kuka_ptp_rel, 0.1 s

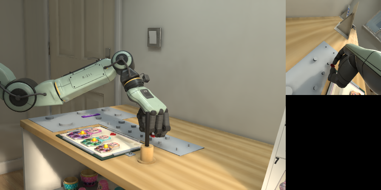R joints 54 47 68 -28 -89 46, 452 -646 826, 1 -1 -100, -27 -96 1, 4, tips 22 38 128, 24 70 130, 8 52 82, -13 49 73. Torso joints 484. Camera -414 -1090 1140, 86 48 -18, 49 -87 3

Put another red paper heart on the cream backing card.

PTP_REL {A1 -0.26, A2 -0.32, A3 0.58, A4 -1.30, A5 -1.70, A6 3.12}
GRIP(0.8)
